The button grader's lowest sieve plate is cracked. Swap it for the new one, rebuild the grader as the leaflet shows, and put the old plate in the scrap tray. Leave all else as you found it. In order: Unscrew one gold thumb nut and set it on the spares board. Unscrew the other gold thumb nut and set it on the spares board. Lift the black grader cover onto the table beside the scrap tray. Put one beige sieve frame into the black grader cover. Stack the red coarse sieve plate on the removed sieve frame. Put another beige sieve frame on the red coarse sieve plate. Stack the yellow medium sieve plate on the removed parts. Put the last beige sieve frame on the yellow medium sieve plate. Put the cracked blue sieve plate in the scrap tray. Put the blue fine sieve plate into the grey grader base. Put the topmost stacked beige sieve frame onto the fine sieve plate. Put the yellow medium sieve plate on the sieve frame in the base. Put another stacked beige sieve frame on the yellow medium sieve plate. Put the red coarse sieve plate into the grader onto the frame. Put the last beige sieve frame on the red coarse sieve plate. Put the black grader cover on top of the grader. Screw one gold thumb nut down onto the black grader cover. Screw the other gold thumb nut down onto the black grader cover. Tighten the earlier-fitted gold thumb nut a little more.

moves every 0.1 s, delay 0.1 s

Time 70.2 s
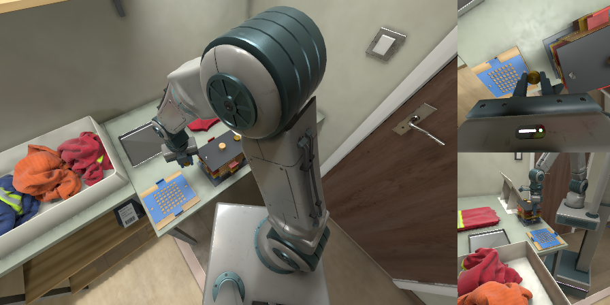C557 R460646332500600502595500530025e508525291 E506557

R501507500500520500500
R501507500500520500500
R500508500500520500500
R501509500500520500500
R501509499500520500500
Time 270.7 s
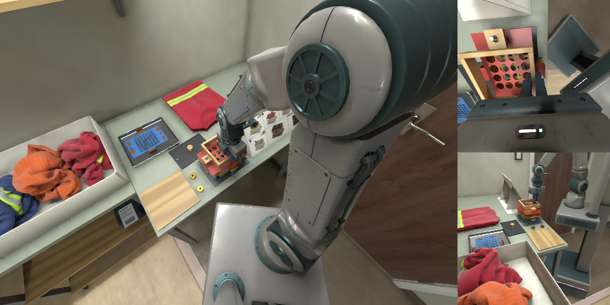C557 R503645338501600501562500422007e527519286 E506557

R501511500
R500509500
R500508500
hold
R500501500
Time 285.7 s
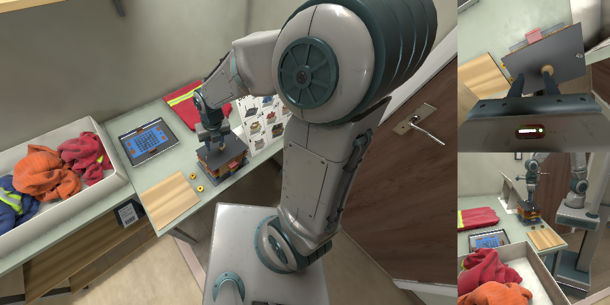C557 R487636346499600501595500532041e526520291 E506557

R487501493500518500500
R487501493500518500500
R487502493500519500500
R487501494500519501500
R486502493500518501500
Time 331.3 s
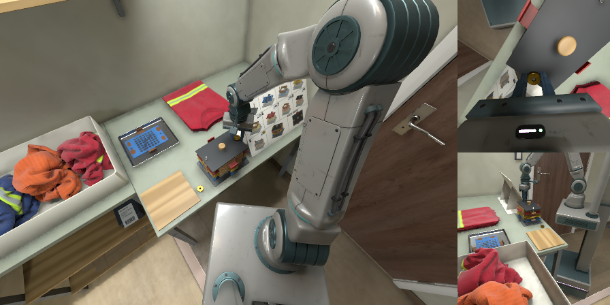C557 R508644363500600499401500514027e540525307 E506557

hold
R500500500500505500496
R500500500500512500500
R500500500500524500500
R500500500500538500500
R500500500500546500500
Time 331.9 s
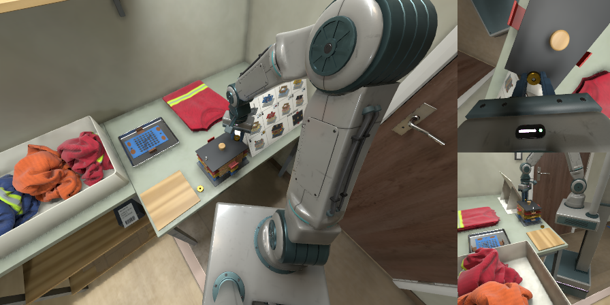C557 R508644363500600499407500538027e539525306 E506557

R500500500500549500500
R500500500500549500500
R499500501500549500500
R499500501500549500500
R499500501500550500500
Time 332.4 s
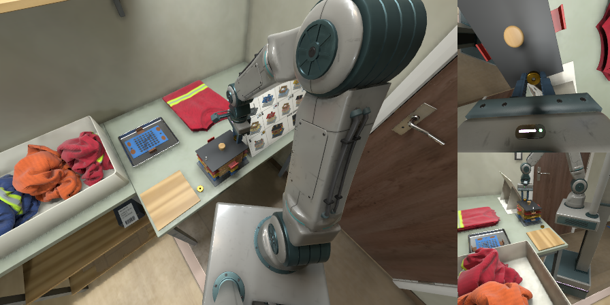C557 R509644363499600499469500595027e535524305 E506557

R499500501500550500500
R499500501500550500500
R499500501500539500500
R499500501500520500500
R500500501500505500506
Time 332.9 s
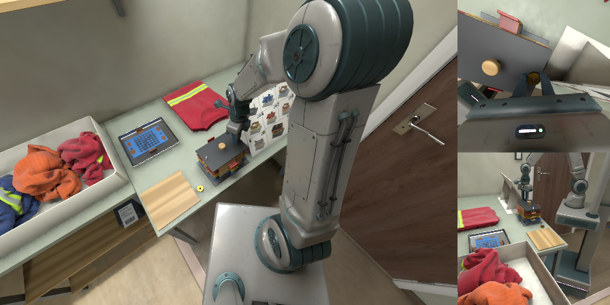C557 R510644363499600500546500589026e531524303 E506557

R500500501500500500506
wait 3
R501500501500508500500
R501501500500518500500
R500501500500531500500
R501501501500542500500
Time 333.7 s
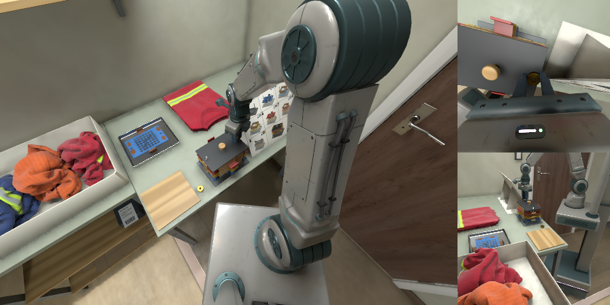C557 R510644363499600500557501582026e530524303 E506557

R501501501500549500500
R501501501500550500500
R501501501500550500500
R501501501500550500500
R501501501500550500500
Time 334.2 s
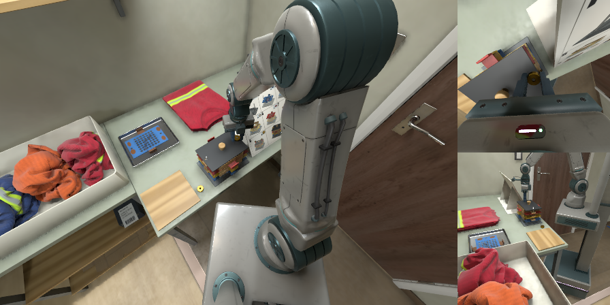C557 R510644362499600501599501514026e526524302 E506557

R501501501500550500500e487501496
R501501500500550500500
R502501500501546500500
R502501500500530499500
R501501500
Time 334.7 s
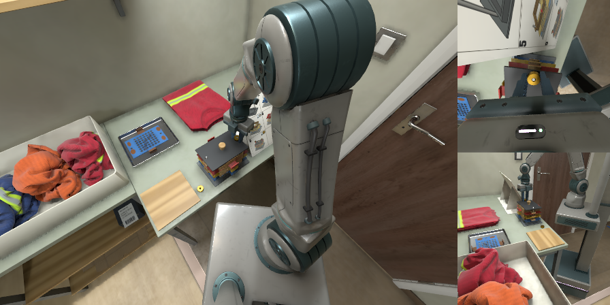C557 R509644361500600501574501433026e521524300 E506557

hold
hold
R501501500500508500500
R501502500500518500500
R501501500500531500500
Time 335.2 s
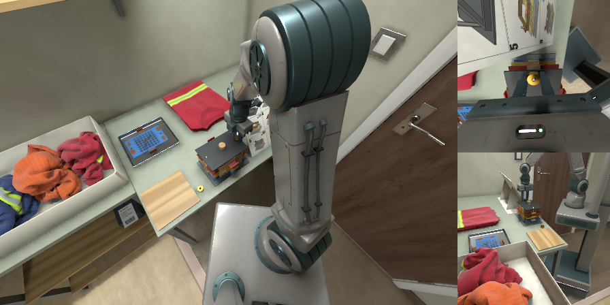C557 R509644361500600501563501423026e520524300 E506557

R501501500500542500500
R501501500500548500500
R500501500500549500500
R500501500500550500500
R499501501500550499500
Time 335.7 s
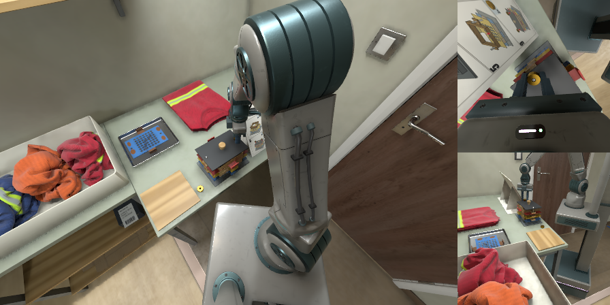C557 R509644361501600500497500400026e516525299 E506557

R499501501500550499500
R499501502501550500500
R499501502501550500500
R498501502501546500500
R499501502501530500500
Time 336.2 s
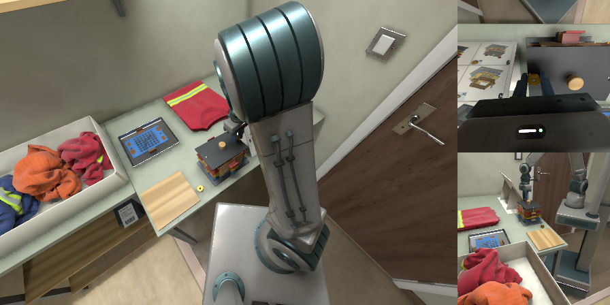C557 R508644362501600499421500439026e509527297 E506557

hold
hold
R499501502501501500500
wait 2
R499501502501500500514
R499501502501500500510
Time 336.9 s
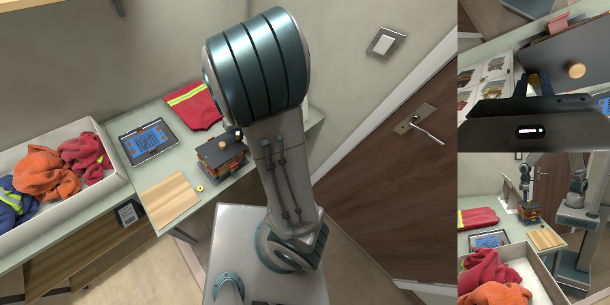C557 R508644362501600498408500462026e507527296 E506557

hold
hold
R499502501
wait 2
R499502501500500500465
hold
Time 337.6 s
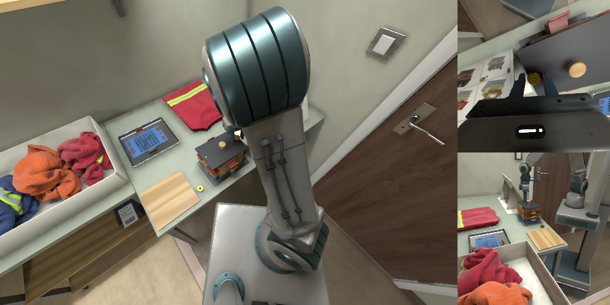C557 R508644362501600499408500462036e507527296 E506557

hold
hold
hold
hold
R500502501501491500500
R500502501501481500500
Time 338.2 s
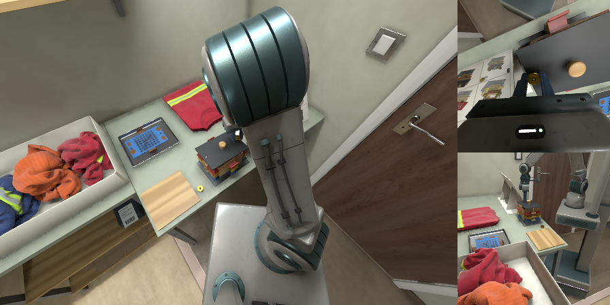C557 R508644362501600499408500461025e507527296 E506557

R500502501500468500500
R500502501500459500500
R500502501500453500500
R500502501500452500500
R501502501501451500500
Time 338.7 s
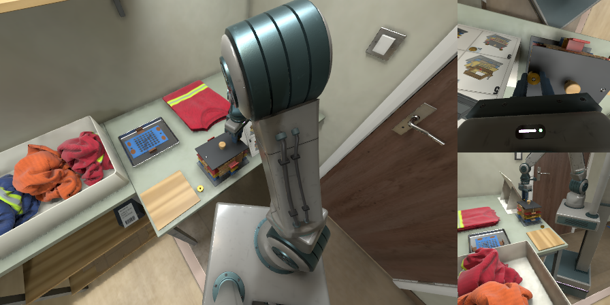C557 R508644362501600499449500414025e512526298 E506557

R501502501501451500500
R501502501500451500500
R501502501500455500500
R501502501500470500500
hold
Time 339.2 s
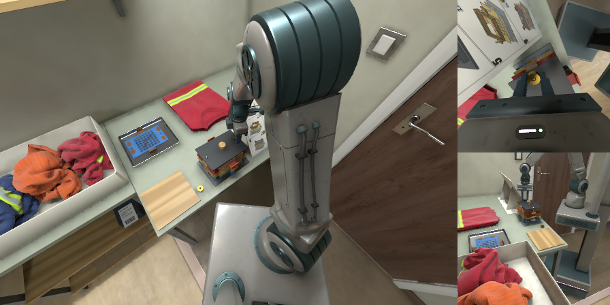C557 R509644361501600501526500404025e518525299 E506557

hold
hold
R501502501500491500500
R501501501500480500500
R501501501500466500500
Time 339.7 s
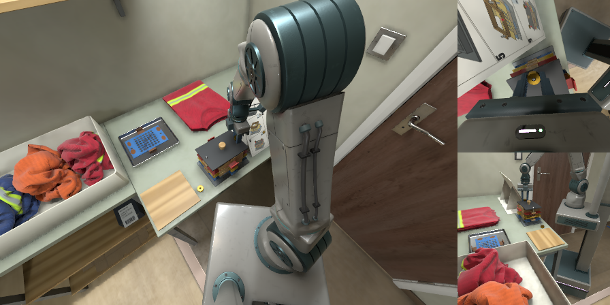C557 R509644361501600501538500407025e519525299 E506557

R501501501500454500500
R500501501500447500500
R500501501500445500500
R500501501500445500500
R500501501500445500500
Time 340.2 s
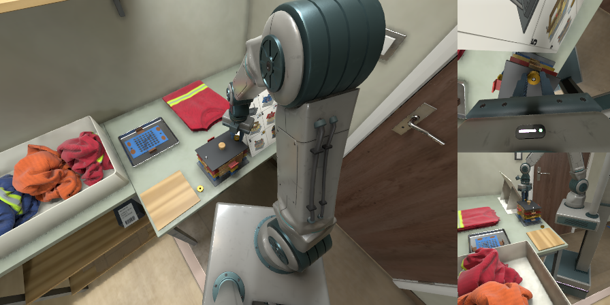C557 R509644362500600501594500466025e523524301 E506557

R500501501500445500500
R500501501500446500500
R499501502500446500500e506500503
R499501502500447500500
R499501501500458500500
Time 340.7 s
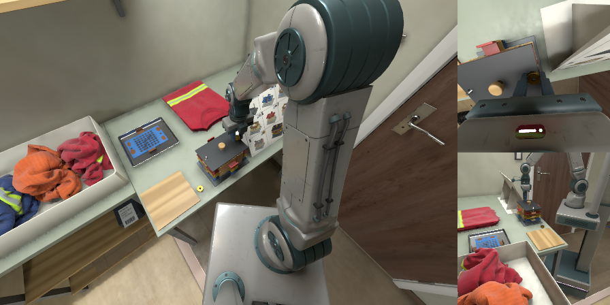C557 R510644362499600500583501556025e528524302 E506557

R499500501500471500500
R499500501500485500500
hold
R499500501500498500500
hold
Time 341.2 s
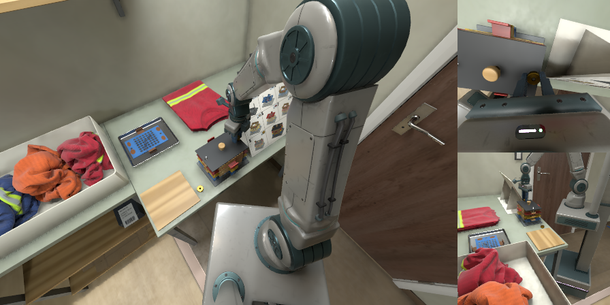C557 R509644362499600500559501581025e529524303 E506557

R499500501500499500515
hold
hold
hold
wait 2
R501492501
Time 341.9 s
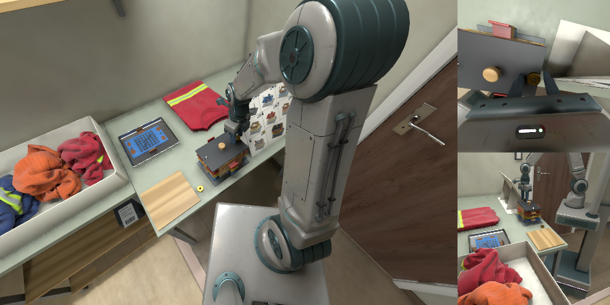C557 R509644363499600500558501581040e529524303 E506557

R501484500500501500500
R497481496500505501500
R492484491500510500500
R489490487500514500500
R487494485500517500500
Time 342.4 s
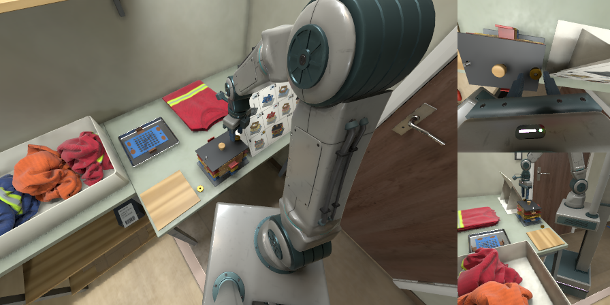C557 R508637361499600500564501577040e530522298 E506557

R487498484500518500500
R487500484500519500500
R487501484500519500500
R487501485500518500500
R487501485500518500500
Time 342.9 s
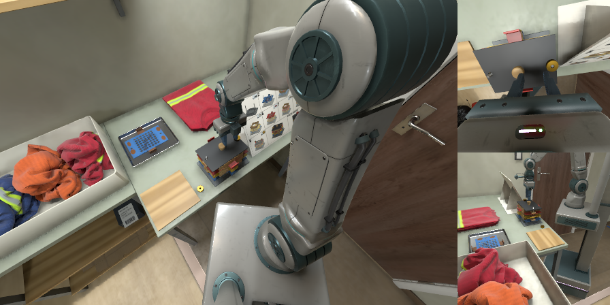C557 R501636353499600501585500552040e529520292 E506557

R487502485499518500500
R487502485499518500500
R487502485500519500500
R487501484500519501500
R487501484500518501500
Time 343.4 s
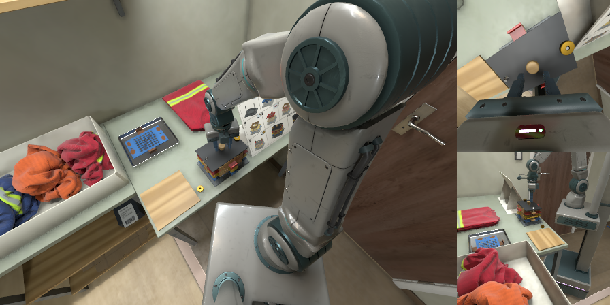C557 R495637345500600501598500522040e527519289 E506557

R487500485500518500500
R487500485500518500500
R487501484500519500500
R487501484500519500500
R486501484500518500500
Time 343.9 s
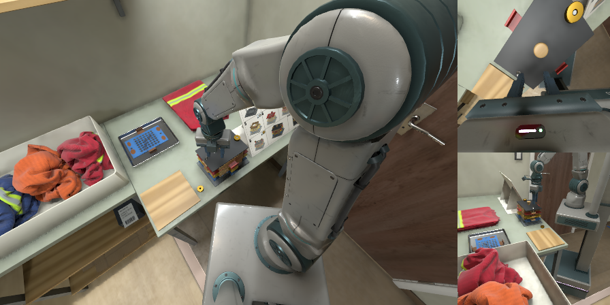C557 R488637336500600501599501489040e526519285 E506557

R487501484500518500500
R487502484500518500500
R486502485500519501500
R486502486500519501500
R487501485500518500500
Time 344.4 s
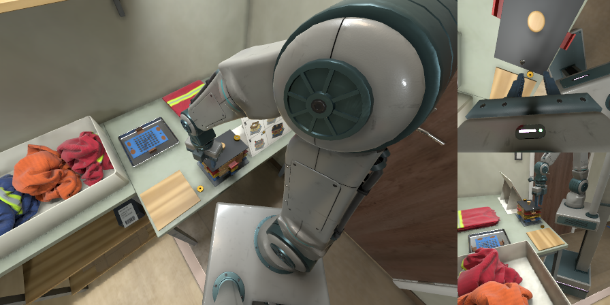C557 R480638328500600502590501457040e524519283 E506557

R487501485499518500500
R487502484499518500500
R488510485500518500500
R488519485500517500500
R491530489500513500500
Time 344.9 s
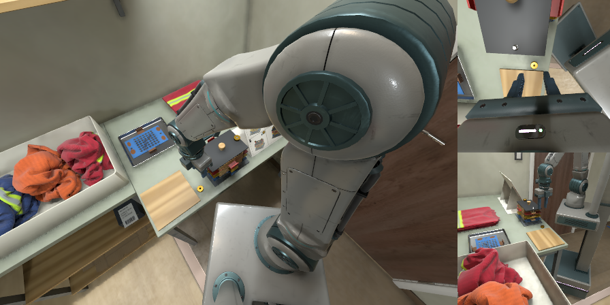C557 R474639321501600501573500432040e521519281 E506557

R494537493500508500500
R498539497500504501500
R501536499
R501532500
R500529500500500500500
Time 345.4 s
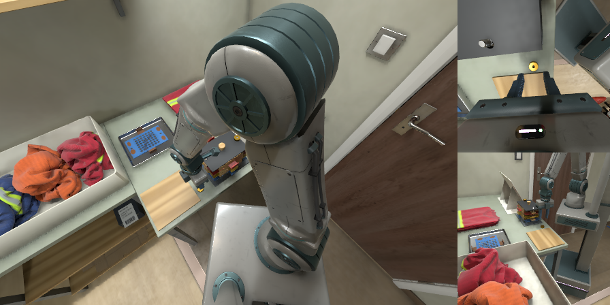C557 R471658317500600501561501420040e509524290 E506557

R499523500
R500517499
R500508499
hold
R500500500
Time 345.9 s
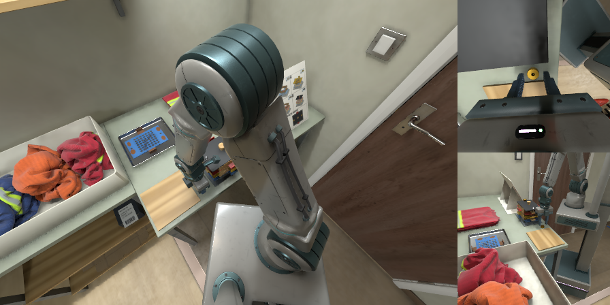C557 R471669316501600501561500420040e501530295 E506557

hold
R500501500
R499504501
R498507501
R499510501
R500511500
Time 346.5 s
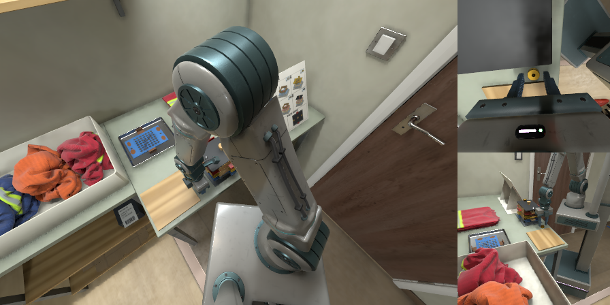C557 R470670317501600501561500420040e499531296 E506557

R500510500
R499508500
hold
hold
hold
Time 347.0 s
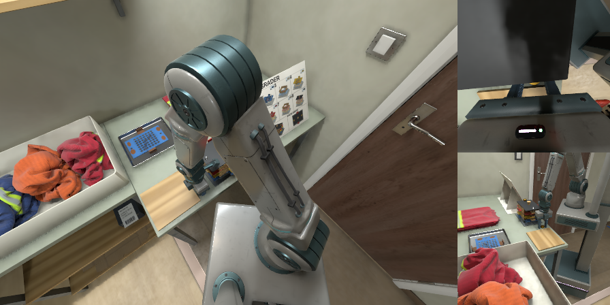C557 R470675317501600501561500420040e496534299 E506557

R500500500500500500460
hold
hold
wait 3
R501494500
R501487500
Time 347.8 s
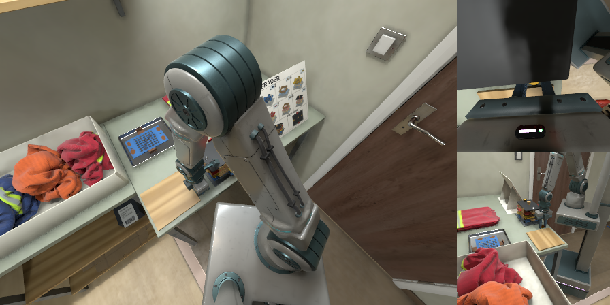C557 R470675317501600501561500420027e496534299 E506557

R502479500
R502474500
R502467500
R501461500500499500500
R499462501500495500500
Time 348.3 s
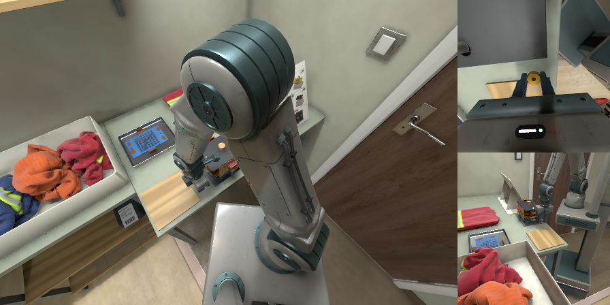C557 R471663317500600501561501420027e504527292 E506557

R499466502500489500500
R499471502500484499500
R500472502500482500500
R501473502500481500500
R501475503500481500500
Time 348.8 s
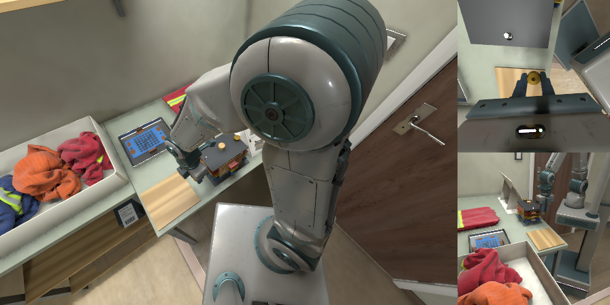C557 R470646318500600501576501435027e517521284 E506557

R502480505500481500500
R503485507500481500500
R504492508500480499500
R504497509500480499500
R504500509500481500500
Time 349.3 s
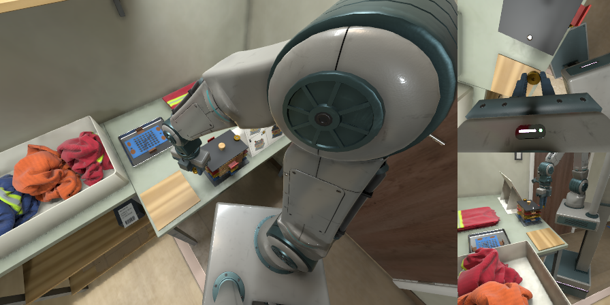C557 R472637320500600502593501464027e523519281 E506557

R504500509500481500500
R504500508500481500500
R503500508500481500500
R503499509500481500500
R504499509500481500500
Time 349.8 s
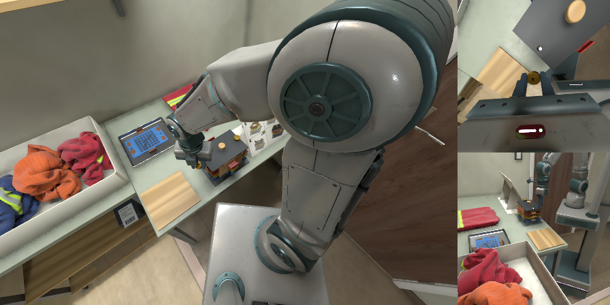C557 R474637325499600501600501499027e523519283 E506557

R504500509500481500500
R503500509500481500500
R503499509500480500500
R504499509500480500500
R504499509500481500500
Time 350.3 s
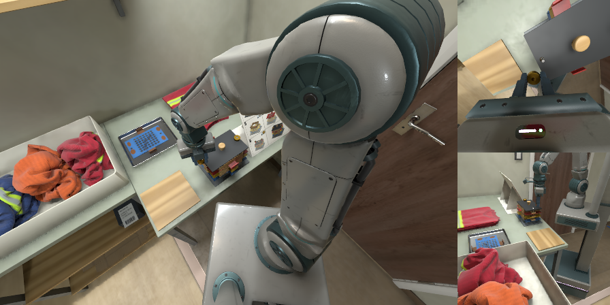C557 R476636330499600501594501533027e524519286 E506557

R504499509500481500500
R504499509500481500500
R504499509500481500500
R504500508500482500500
R503502507500484500500
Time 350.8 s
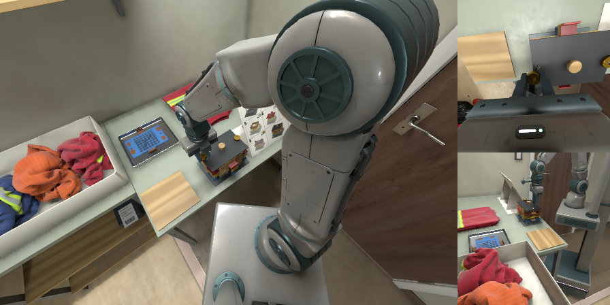C557 R478636335499600500577501563027e524520288 E506557

R502505505500487500500
R501506504500489500500
R501506503500491500500
R501505502500494500500
R501503501500497500500
